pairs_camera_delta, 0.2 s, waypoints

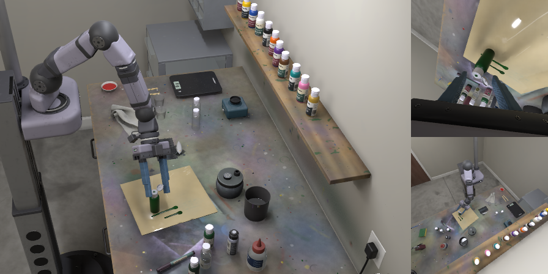R -163 186 1793, 15 99 -1, 72 -11 68, 66. Camera 1406, 3 -76 -65

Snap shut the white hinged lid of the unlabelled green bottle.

position x=-1 y=+3 z=+1 rotation rx=+0.0 ry=+0.0 rz=-0.1
